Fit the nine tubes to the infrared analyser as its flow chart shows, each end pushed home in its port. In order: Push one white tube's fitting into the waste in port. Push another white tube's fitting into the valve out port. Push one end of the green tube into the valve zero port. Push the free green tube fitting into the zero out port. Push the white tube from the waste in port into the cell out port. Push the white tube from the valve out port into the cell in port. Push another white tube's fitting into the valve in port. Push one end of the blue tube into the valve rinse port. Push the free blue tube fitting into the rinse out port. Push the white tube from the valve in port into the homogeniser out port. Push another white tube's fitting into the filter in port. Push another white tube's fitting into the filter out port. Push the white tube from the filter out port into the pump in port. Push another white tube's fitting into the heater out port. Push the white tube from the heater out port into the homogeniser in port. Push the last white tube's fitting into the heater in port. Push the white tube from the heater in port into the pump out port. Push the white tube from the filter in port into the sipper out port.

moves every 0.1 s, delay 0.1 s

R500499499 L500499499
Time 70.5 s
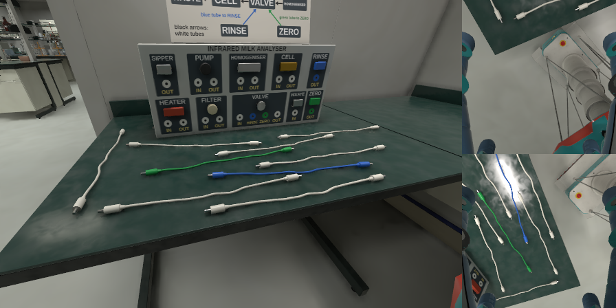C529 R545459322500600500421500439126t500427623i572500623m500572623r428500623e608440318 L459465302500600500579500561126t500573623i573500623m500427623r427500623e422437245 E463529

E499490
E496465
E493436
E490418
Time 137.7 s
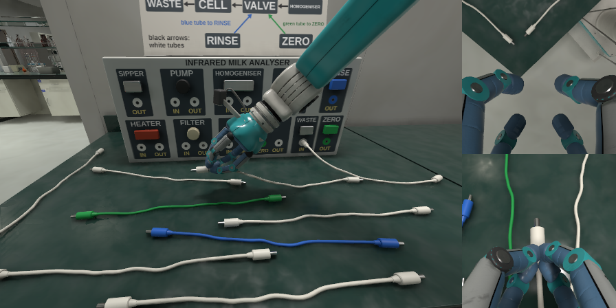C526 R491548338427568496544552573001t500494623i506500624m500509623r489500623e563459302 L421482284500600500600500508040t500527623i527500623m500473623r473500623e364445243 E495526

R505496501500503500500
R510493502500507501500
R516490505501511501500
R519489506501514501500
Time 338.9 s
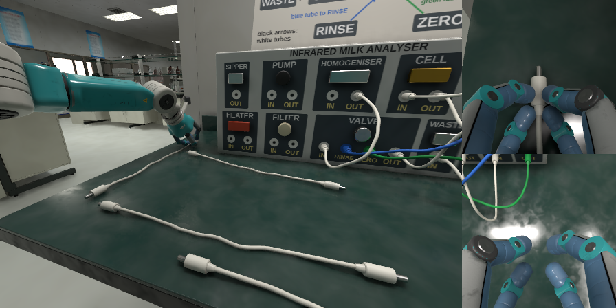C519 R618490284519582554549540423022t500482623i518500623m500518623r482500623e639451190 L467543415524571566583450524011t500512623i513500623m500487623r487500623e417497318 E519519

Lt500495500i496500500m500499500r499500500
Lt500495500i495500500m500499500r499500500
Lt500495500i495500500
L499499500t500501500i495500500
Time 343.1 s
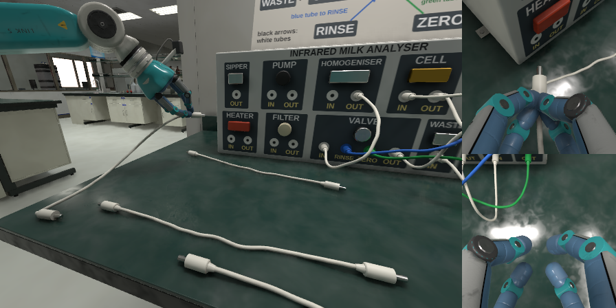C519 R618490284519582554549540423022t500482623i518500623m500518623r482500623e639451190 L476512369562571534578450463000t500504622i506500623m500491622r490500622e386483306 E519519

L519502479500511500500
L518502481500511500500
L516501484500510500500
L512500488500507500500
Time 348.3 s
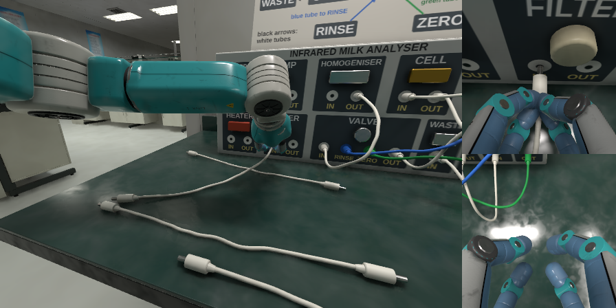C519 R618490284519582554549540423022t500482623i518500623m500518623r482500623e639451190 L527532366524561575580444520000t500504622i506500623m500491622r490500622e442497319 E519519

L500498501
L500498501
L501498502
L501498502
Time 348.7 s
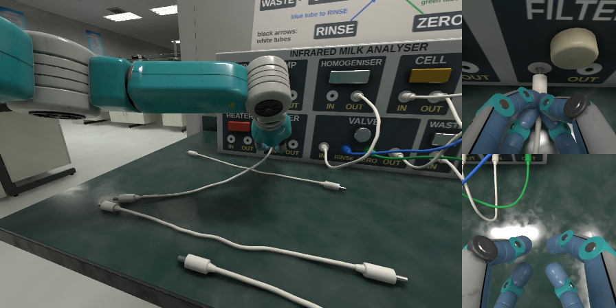C519 R618490284519582554549540423022t500482623i518500623m500518623r482500623e639451190 L527532367524561575580444520000t500503622i506500623m500491622r490500622e442497319 E519519

L501498502
L501498502
L501497502
hold
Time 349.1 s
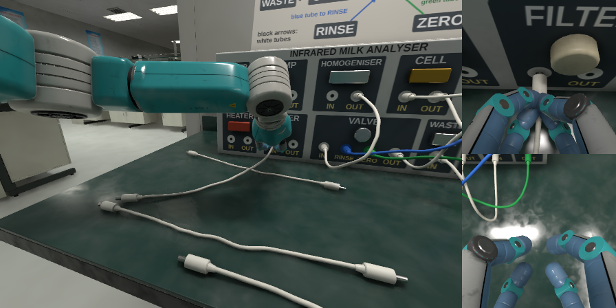C519 R618490284519582554549540423022t500482623i518500623m500518623r482500623e639451190 L528532368524561575580444520000t500503622i506500623m500491622r490500622e443497319 E519519

L500498501
L500498502
L501498502
Lt500479483i468500471m500529475r530500475
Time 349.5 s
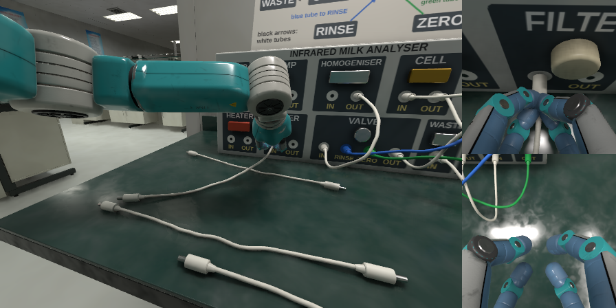C519 R618490284519582554549540423022t500482623i518500623m500518623r482500623e639451190 L528532369524561575580444520000t500503622i506500623m500491622r490500622e443496319 E519519

L501498501500500500500t500476480i465500466m500532471r533500471
Lt500474477i463500461m500534466r535500466
Lt500473476i462500459m500536464r536500464
Lm500535465
L500499500t500482485i471500473m500528476r529500476
L500499499t500499496i492500492m500509493r510500493
L499498497t500513502i510500500m500493501r494500501
L499498496t500514503i511500501m500491502r491500502
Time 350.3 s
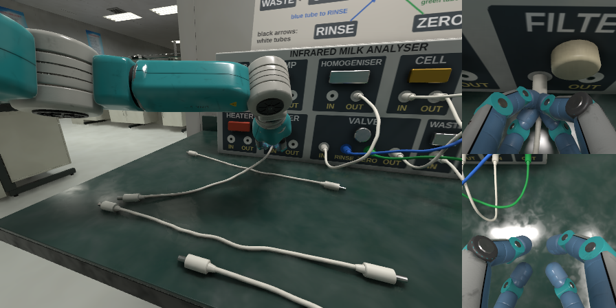C519 R618490284519582554549540423022t500482623i518500623m500518623r482500623e639451190 L528532369524561575580444520001t500505621i507500622m500491621r490500622e443496319 E519519

L498496494t500511502m500490502r490500502
L498493494i506500501m500491502r494500501
L498490495m500496501r498500500
L498489494m500501500
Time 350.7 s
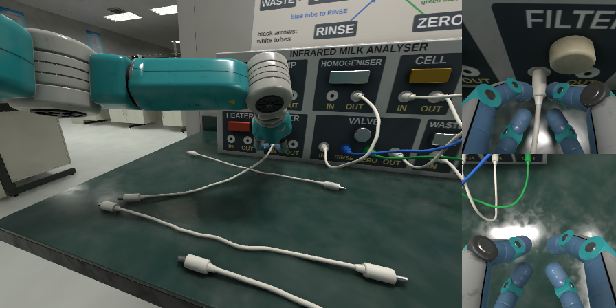C519 R618490284519582554549540423022t500482623i518500623m500518623r482500623e639451190 L527530367524561575580444520024t500518623i517500623m500480624r481500623e442496319 E519519

L498489494r501500500
L498489495
L498492497
hold
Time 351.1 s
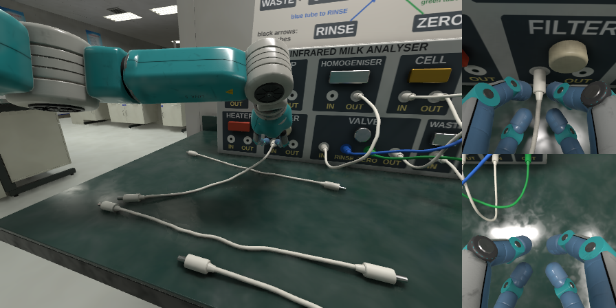C519 R618490284519582554549540423022t500482623i518500623m500518623r482500623e639451190 L527527365524561575580444520022t500518623i518500623m500482623r482500623e441494320 E519519

hold
hold
L500497497500503500500
L501496495499507501500
L501495493499511501500
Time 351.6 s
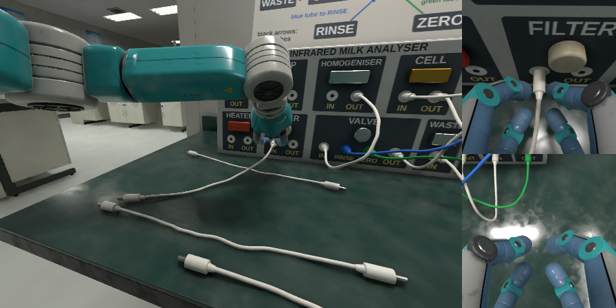C519 R618490284519582554549540423022t500482623i518500623m500518623r482500623e639451190 L527526364525561575581444519022t500518623i518500623m500482623r482500623e441494320 E519519

L501494491499514501500
L501495490498516501500
L501495491498516501500e484491502
L501495491499515501500
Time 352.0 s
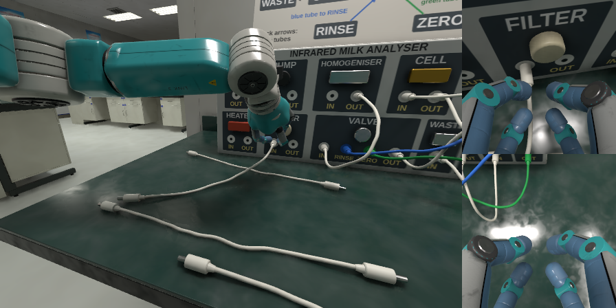C519 R618490284519582554549540423022t500482623i518500623m500518623r482500623e639451190 L528525360540564566584446501022t500518623i518500623m500482623r482500623e433491321 E519519

L501495491499515501500
L501497492498516501500
L502497493498516500500
L502497493498516500500
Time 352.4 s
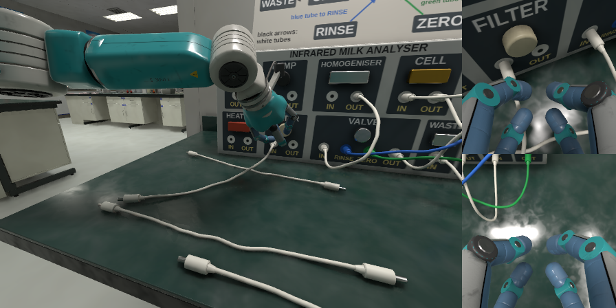C519 R618490284519582554549540423022t500482623i518500623m500518623r482500623e639451190 L528524357552566555583447485022t500518623i518500623m500482623r482500623e429489321 E519519

L502498493499515501500
L502498494499515501500
L502498494499516501500
L502498495500516501500
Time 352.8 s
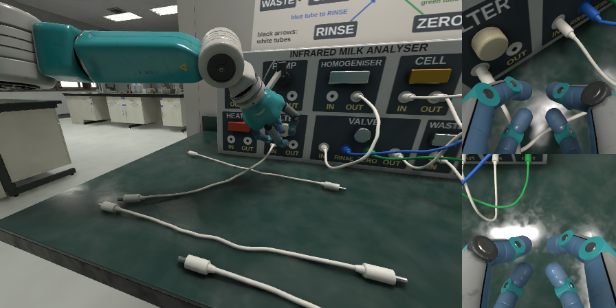C519 R618490284519582554549540423022t500482623i518500623m500518623r482500623e639451190 L530524354562567540578447467022t500518623i518500623m500482623r482500623e425487321 E519519

L502499495500516501500
L503500495500515501500
L503501495500515501500
L503501494500516501500
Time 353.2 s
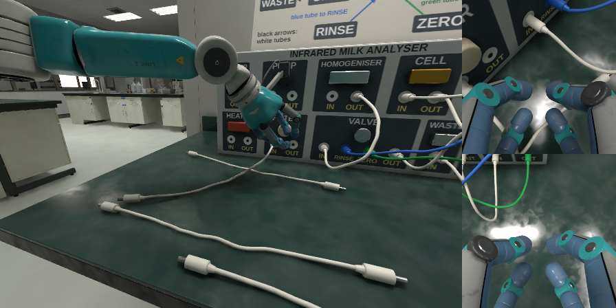C519 R618490284519582554549540423022t500482623i518500623m500518623r482500623e639451190 L531525352569568524569449449022t500518623i518500623m500482623r482500623e424484321 E519519

L503501495500516501500
L504501496500516501500
L504502496500516501500
L504502495500516501500
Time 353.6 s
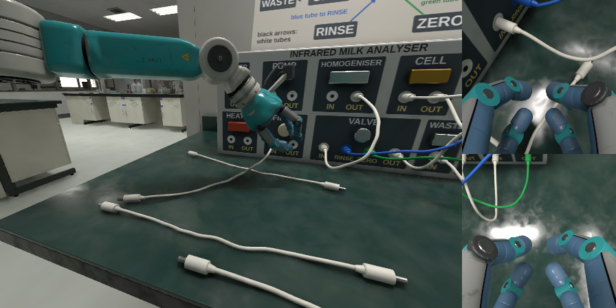C519 R618490284519582554549540423022t500482623i518500623m500518623r482500623e639451190 L533526349572570505554449433022t500518623i518500623m500482623r482500623e427486321 E519519

L504502495500515501500
L504501496500515501500
L504502496500516501500
L505503496500516500500
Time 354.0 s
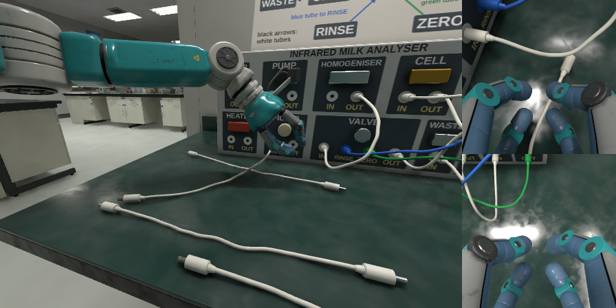C519 R618490284519582554549540423022t500482623i518500623m500518623r482500623e639451190 L534528347570571490540450423022t500518623i518500623m500482623r482500623e432489321 E519519

L506504495500516500500
L506506495500516500500
L506508496501515500500
L506509496501513500500
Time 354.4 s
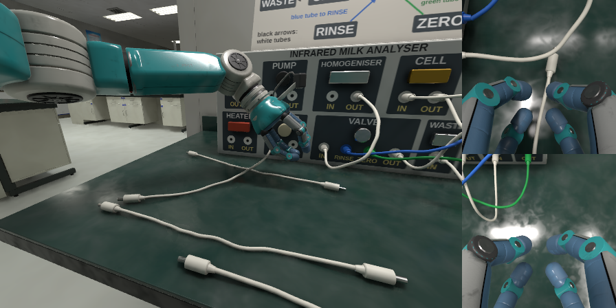C519 R618490284519582554549540423022t500482623i518500623m500518623r482500623e639451190 L537530345566570473520449416022t500518623i518500623m500482623r482500623e441492320 E519519

L506509496500512500500
L504507497500509500500
L502504498500506500500
L500501499
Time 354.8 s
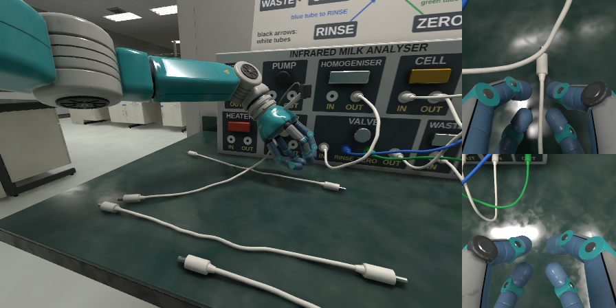C519 R618490284519582554549540423022t500482623i518500623m500518623r482500623e639451190 L539535343559570461504450414022t500518623i518500623m500482623r482500623e452493318 E519519

L500499499501501500500
hold
hold
L500498499
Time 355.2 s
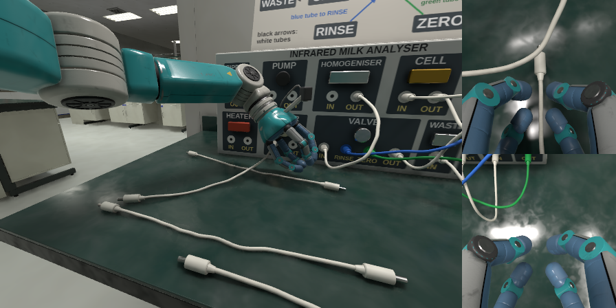C519 R618490284519582554549540423022t500482623i518500623m500518623r482500623e639451190 L539536343559571461502450413022t500518623i518500623m500482623r482500623e453493318 E519519

L500500499
L501503499
L501504499500499501500
L501504499
L502504498500499500500
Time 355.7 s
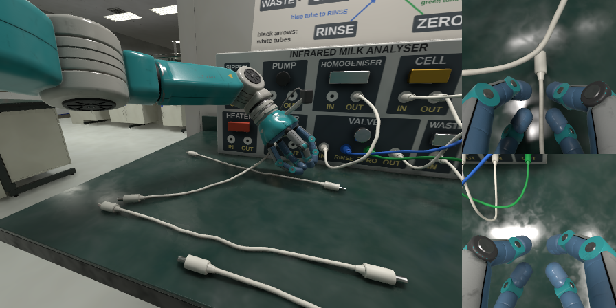C519 R618490284519582554549540423022t500482623i518500623m500518623r482500623e639451190 L539538343558571461503450413022t500518623i518500623m500482623r482500623e453494317 E519519

L502504498
L502503497500499500500
L502502496
L502502496
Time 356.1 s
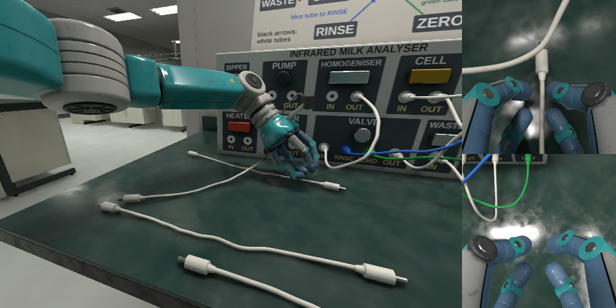C519 R618490284519582554549540423022t500482623i518500623m500518623r482500623e639451190 L541540342559571462504450414022t500518623i518500623m500482623r482500623e453495317 E519519

L503501496
L504501496
L504500496
L504500497
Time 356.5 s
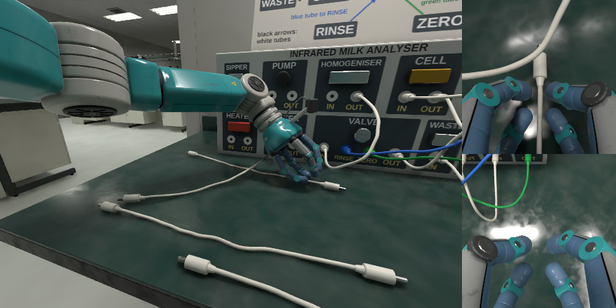C519 R618490284519582554549540423022t500482623i518500623m500518623r482500623e639451190 L542541341559571462504450414022t500518623i518500623m500482623r482500623e454496316 E519519

L504499497
L504498496
L504498496
L504498496
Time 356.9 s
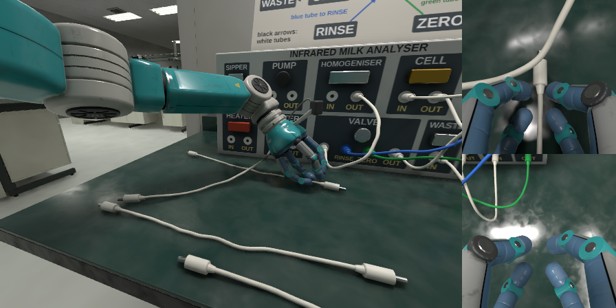C519 R618490284519582554549540423022t500482623i518500623m500518623r482500623e639451190 L544542340559571462504450414022t500518623i518500623m500482623r482500623e455496316 E519519

L504498496
L505498496
L505498497
L504498497
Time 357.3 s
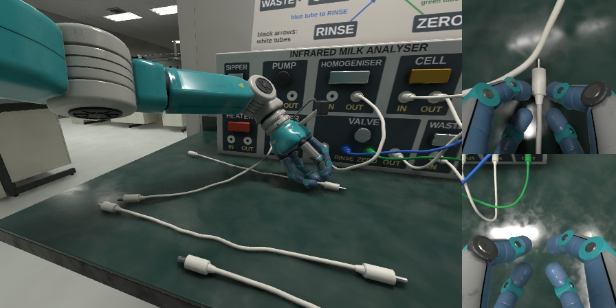C519 R618490284519582554549540423022t500482623i518500623m500518623r482500623e639451190 L546542338559571462504450414022t500518623i518500623m500482623r482500623e457496316 E519519

L504499496
L503499497
L502500498
L500502499
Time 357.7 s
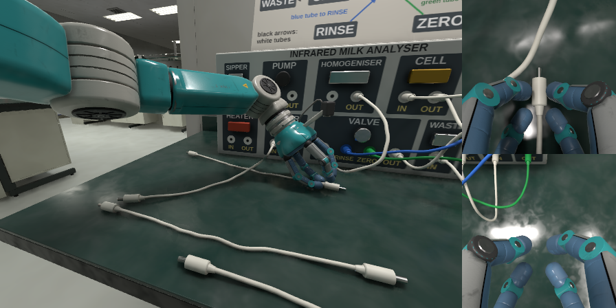C519 R618490284519582554549540423022t500482623i518500623m500518623r482500623e639451190 L548542337559571462504450414022t500518623i518500623m500482623r482500623e458496315 E519519

L499503499
L500498499
L500498499
hold
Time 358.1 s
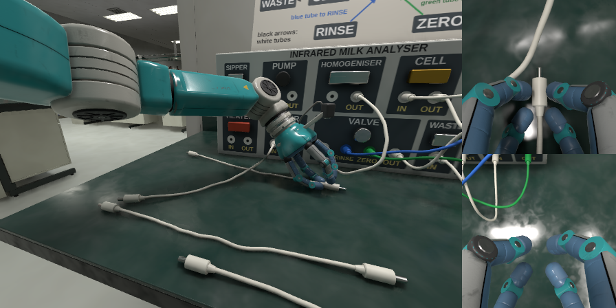C519 R618490284519582554549540423022t500482623i518500623m500518623r482500623e639451190 L548543337559571462504450414021t500518623i518500623m500483623r483500623e458496315 E519519

Lm500499500
Lr499500500
hold
Lt500498500i498500500m500501500r502500500
L499498500t500496500i495500500m500504500r504500500
hold
Lt500496500i495500500m500504500r505500500
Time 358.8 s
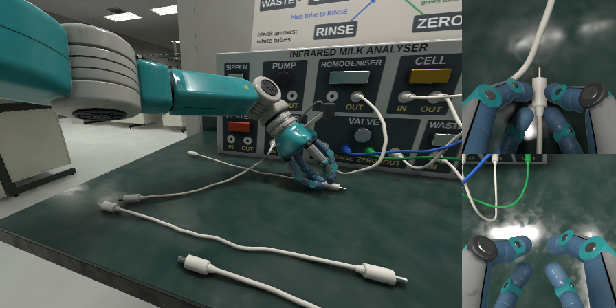C519 R618490284519582554549540423022t500482623i518500623m500518623r482500623e639451190 L548543337559571462504450414017t500515623i515500623m500485623r485500623e458496315 E519519

Lt500496500i495500500m500504500r505500500
Lt500496500i495500500m500504500r505500500
L500498499t500496500i495500500m500499500r500500499
Lt500496501i494500500m500499500r500500499
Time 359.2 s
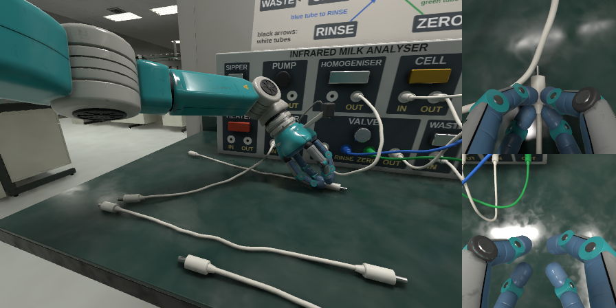C519 R618490284519582554549540423022t500482623i518500623m500518623r482500623e639451190 L548543337559571462504450414009t500510623i509500623m500487624r488500624e458496315 E519519

Lt500496500i494500499
Lt500495500i493500501
Lt500494499i498500499
L500500499t500493499i499500498
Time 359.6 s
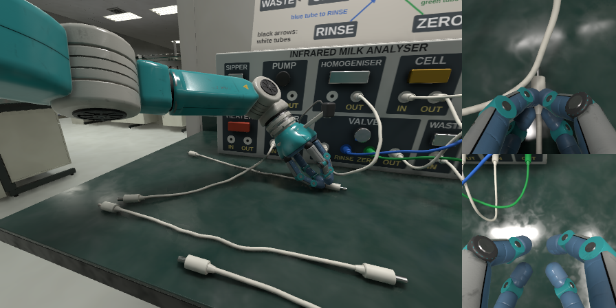C519 R618490284519582554549540423022t500482623i518500623m500518623r482500623e639451190 L548543337559571462504450414008t500507624i507500626m500486624r488500623e458496315 E519519

Lt500492498
Lt500494496i489500496m500506497r505500498
Lt500491494i484500495m500510495r509500496
L499501500i484500495m500510495
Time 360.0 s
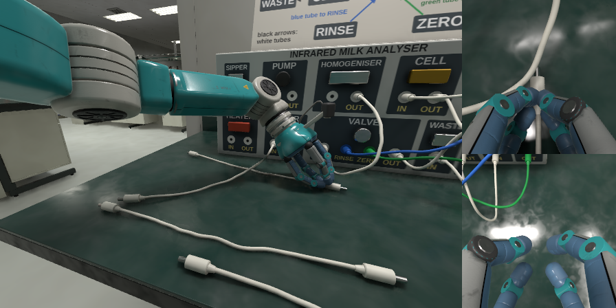C519 R618490284519582554549540423022t500482623i518500623m500518623r482500623e639451190 L548543337559571462504450414004t500506624i507500626m500489622r490500622e458496315 E519519

L499501499
Li485500493
hold
hold
L498498496
